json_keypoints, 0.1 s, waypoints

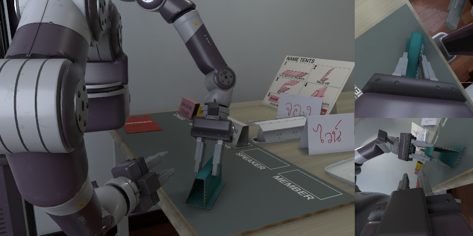R 199 -187 117, 80 60 7, 27 -25 -93, 30. L 314 -165 77, -29 -32 -90, -73 68 0, 32. Base. Camera -1 -793 400, 34 90 -27, 93 -36 0
{"right": {"points": [103.1, -259.0, 108.8, 192.2, -181.1, 140.6, 205.8, -193.7, 94.3]}, "left": {"points": [349.1, -125.9, 185.1, 294.6, -146.8, 77.1, 333.0, -182.3, 77.2]}, "base": [0.0, 0.0, 0.000]}

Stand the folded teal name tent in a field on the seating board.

{"right": {"points": [97.7, -254.9, 108.7, 182.9, -173.1, 141.3, 201.8, -191.0, 98.6]}, "left": {"points": [353.1, -123.7, 201.8, 299.1, -146.0, 94.1, 335.3, -179.9, 94.4]}, "base": [0.1, -0.2, 0.000]}
